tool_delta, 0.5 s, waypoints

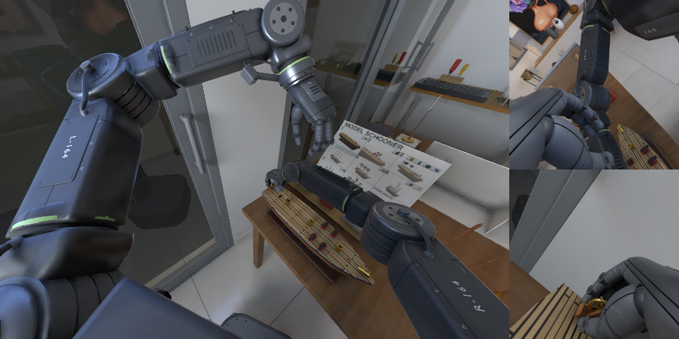R 75 567 477, -2 100 3, -62 -4 78, 11, tips 12 26 104, 20 49 105, 5 50 106, -8 36 47, -18 35 43. L 107 204 286, 8 100 2, -62 3 78, 25, tips 13 -21 105, 20 -58 105, 5 -59 106, -9 -34 55, -18 -33 50. Base. Camera 1416, 0 69 72, 100 0 0

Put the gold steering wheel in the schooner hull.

R500499505500500500489t501516495i499492497m500492496r500500500l500500500 L500500500500500500500t500500500i500500500m500499500l500500500 B500500500
